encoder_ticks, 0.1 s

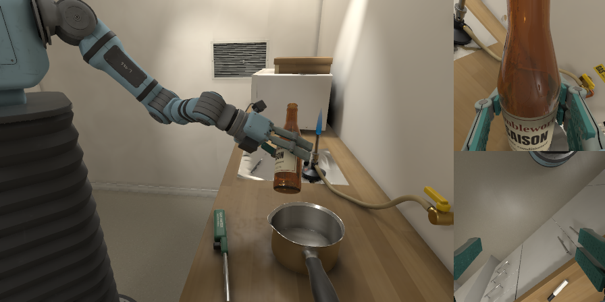R joints 70 0 45 0 -115 0, 553 -211 226, 0 0 -100, 0 100 0, 120. L joints 10 38 94 -12 -68 -75, 466 562 152, 53 69 -49, 77 -16 61, 58. Torso joints 487. Camera 817 106 383, -75 54 -37, 59 81 -2
2842,2047,2562,2047,739,2048,120,2158,2485,3116,1914,1276,1190,58,487

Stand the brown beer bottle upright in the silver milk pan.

2841,2048,2565,2048,737,2048,120,2182,2423,3110,1807,1311,1096,48,487
